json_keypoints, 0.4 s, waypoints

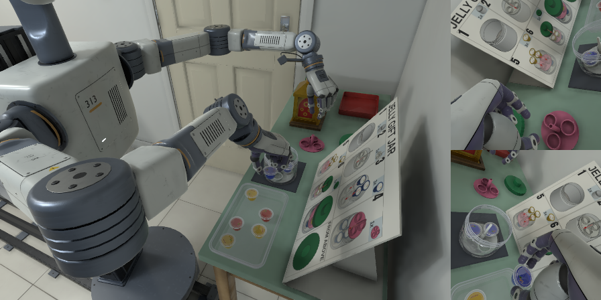R 530 13 128, 2 1 -100, 85 53 2, 33, tips 16 23 124, 24 70 125, 6 71 125, -10 41 60, -21 41 54. L 654 311 123, 0 -1 -100, -56 83 -1, 13, tips 15 -27 124, 15 -66 125, 7 -44 74, -10 -40 66, -21 -39 60. Base. Camera 567 -510 602, -22 76 -61, 97 22 -8
{"right": {"points": [527.9, 12.5, 248.4, 507.5, -0.6, 128.0, 551.9, 27.5, 128.9], "thumb": [15.5, 22.9, 124.0], "index": [23.8, 69.6, 124.9], "middle": [6.3, 71.4, 125.0], "ring": [-9.8, 41.4, 60.2], "little": [-21.4, 40.6, 54.3]}, "left": {"points": [653.3, 312.3, 242.5, 644.4, 325.1, 122.4, 662.9, 297.8, 122.7], "thumb": [14.8, -27.1, 124.2], "index": [15.3, -66.4, 125.5], "middle": [6.7, -43.6, 73.7], "ring": [-9.6, -40.0, 66.4], "little": [-21.4, -39.1, 59.5]}, "base": [0.0, 0.0, 0.000]}

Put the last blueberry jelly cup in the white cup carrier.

{"right": {"points": [537.5, 75.9, 249.9, 523.8, 67.0, 129.6, 555.6, 87.1, 130.3], "thumb": [15.4, 26.7, 123.3], "index": [23.8, 69.3, 124.8], "middle": [6.3, 68.0, 124.2], "ring": [-9.9, 40.8, 60.5], "little": [-21.2, 40.2, 54.5]}, "left": {"points": [653.3, 312.4, 242.6, 644.3, 325.3, 122.5, 663.0, 297.6, 122.8], "thumb": [14.6, -26.9, 124.2], "index": [15.7, -66.3, 125.5], "middle": [6.6, -44.0, 73.4], "ring": [-9.6, -40.8, 65.7], "little": [-20.8, -38.7, 59.7]}}
